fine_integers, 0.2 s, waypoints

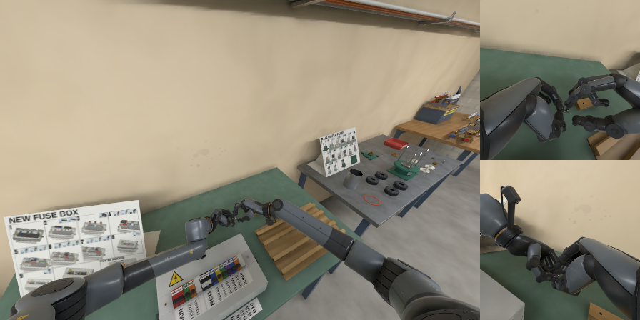R 588 -128 931, 7 64 -77, 84 38 40, 16, tips 17 30 124, 25 63 124, 6 63 124, -13 41 67. L 595 -109 898, -10 -81 -58, -96 -7 26, 0, tips 18 -38 107, 24 -52 108, 6 -45 65, -13 -42 58. Base. Head -14 34. Camera 136 -22 1565, 80 -20 -56, -25 -97 0
58843,-12799,93134,-13340,-23804,-9161,1610,1666,3024,12362,2494,6266,12423,560,6303,12420,-1313,4052,6692,59517,-10936,89789,17578,-14217,6230,0,1756,-3816,10703,2435,-5161,10835,560,-4490,6533,-1345,-4202,5810,0,0,0,-2505,5991

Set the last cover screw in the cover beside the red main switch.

58930,-12500,92699,-13342,-23811,-9157,1602,1680,3040,12405,2485,6273,12422,560,6385,12471,-1312,4034,6749,59521,-10927,89788,17578,-14216,6230,45,1813,-4040,10622,2436,-4940,10687,560,-4498,6534,-1323,-4128,5885,2,0,1,-2507,5981
